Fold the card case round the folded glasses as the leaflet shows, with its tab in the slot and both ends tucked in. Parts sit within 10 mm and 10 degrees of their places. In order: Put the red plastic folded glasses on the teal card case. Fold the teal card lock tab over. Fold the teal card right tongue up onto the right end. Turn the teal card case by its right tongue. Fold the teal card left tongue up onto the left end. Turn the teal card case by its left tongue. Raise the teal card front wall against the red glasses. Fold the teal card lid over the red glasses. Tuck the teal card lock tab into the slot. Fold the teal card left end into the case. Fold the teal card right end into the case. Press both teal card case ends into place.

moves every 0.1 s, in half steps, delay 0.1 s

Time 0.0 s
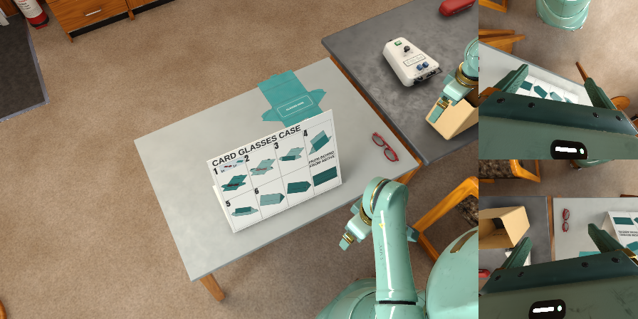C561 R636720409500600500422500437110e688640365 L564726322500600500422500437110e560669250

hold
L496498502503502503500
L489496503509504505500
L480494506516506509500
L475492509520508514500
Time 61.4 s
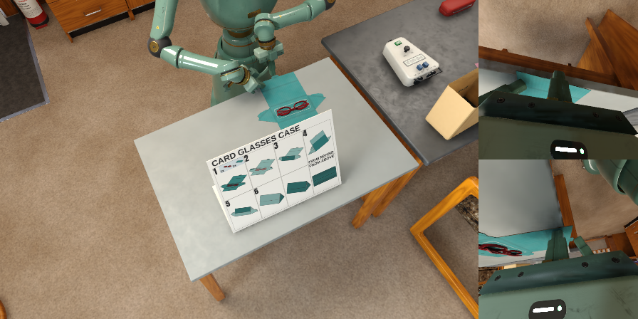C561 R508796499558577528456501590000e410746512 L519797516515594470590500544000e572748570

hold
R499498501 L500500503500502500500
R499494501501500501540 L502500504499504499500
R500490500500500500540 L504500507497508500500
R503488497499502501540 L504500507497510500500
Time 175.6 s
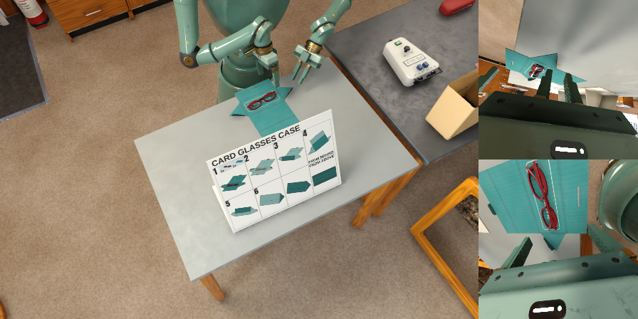C561 R512783497515594470454533583110e436757508 L539787494459574446580500440024e595750588

R480498503493506493500e471500514 L483504489501484499500
R490500502497502497500 L493502496
L497500500
hold
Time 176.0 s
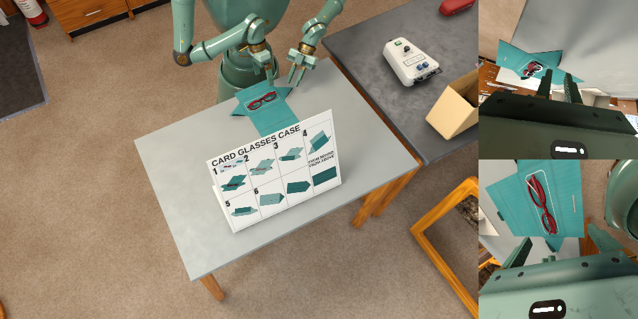C561 R509783497517593467458538583110e432757510 L537787493464574444584500445024e590753587

hold
L499504499
L497510497
L494514494
L493518493
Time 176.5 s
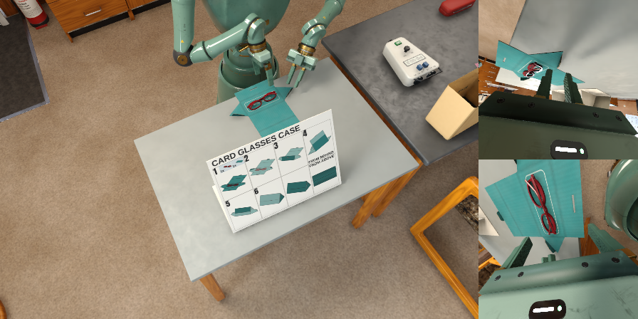C561 R509783497517593467458537583110e432757510 L536789492463574444584500445024e589753587

L493520493
L493518496
L497514497
L499510499
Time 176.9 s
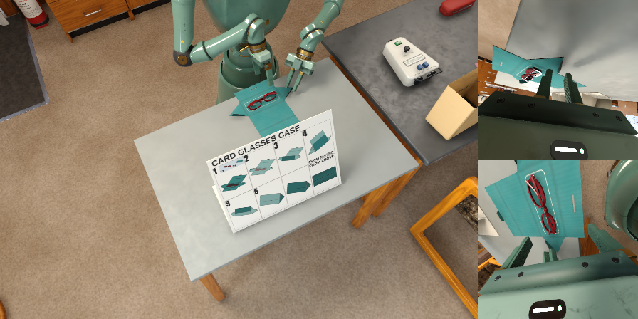C561 R509783497517593467458537583110e432757510 L535793491463574444584500445024e587754586

L499510499
L500510500
L500506500
L499504501
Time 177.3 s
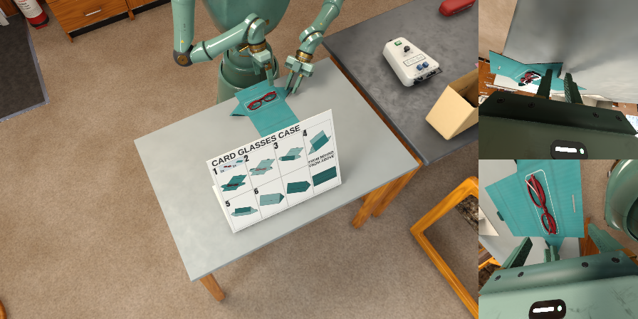C561 R509783497517593467458537583110e432757510 L535795490463574444584500445024e587755586

L499502501
hold
hold
L501502501500500500476
hold
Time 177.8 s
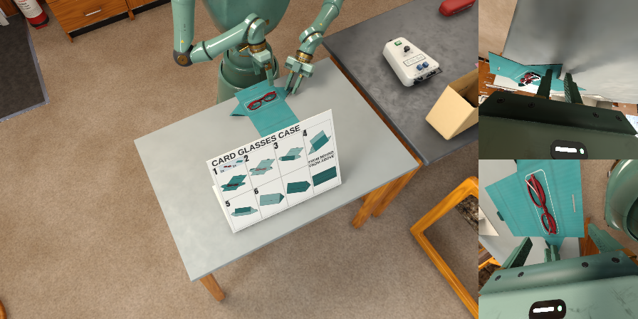C561 R509783497517593467458537583110e432757510 L534795490463574444584500445019e587755586

L501502501
hold
hold
hold
hold
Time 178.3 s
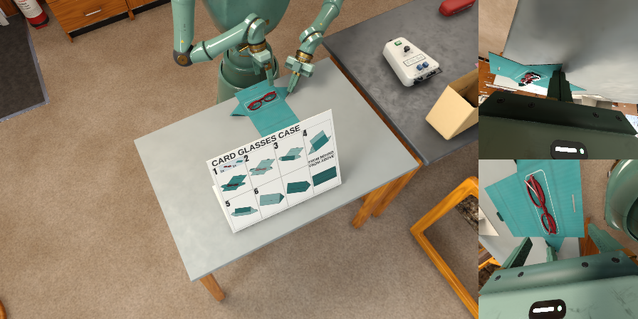C561 R509783497517593467458537583110e432757510 L535795491463574444584500445000e587755586

R504502490501502501500
R509508479506502503500
R516514468511500505500 L500504500
R519516460514500508500 L500506500
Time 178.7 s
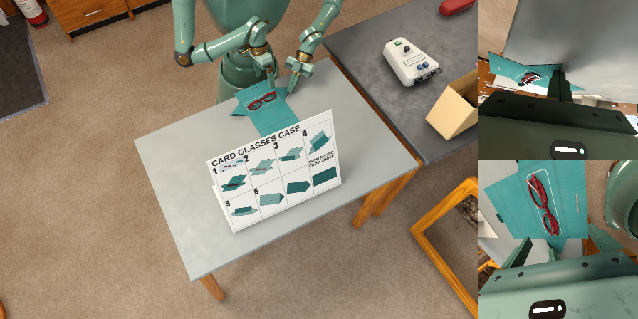C561 R512785492514595472457531585110e435757507 L535796491463574444584500445000e587755586

R520518456516500507500 L500508500
R520518456514500505500 L499510499
R519518460513500507500
R516516466511500505500 L499512499
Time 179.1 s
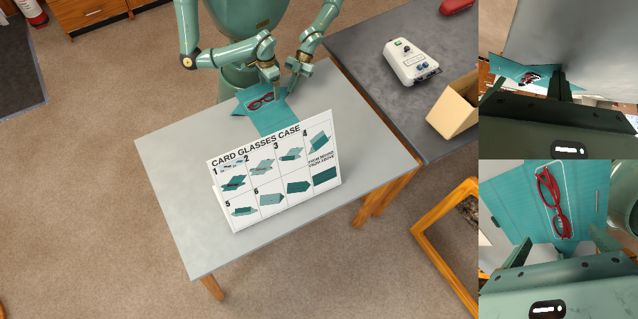C561 R515789484509598481456521587110e441755502 L535796491463574443584500445000e587755586

R511516477 L499514499
R505516489
R503516491
R503514491
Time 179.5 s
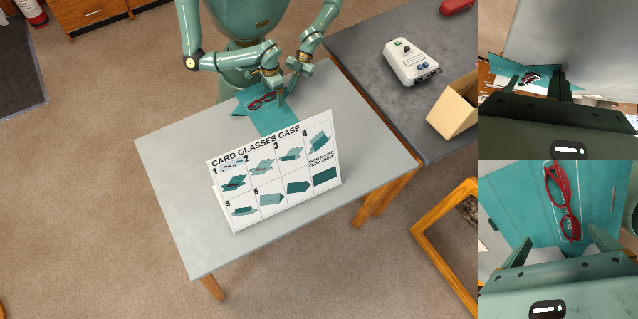C561 R517792480508598484456518588110e443754500 L535796491463574443584500445000e587755586

R503510494
R501506496500500500500
hold
R500500500
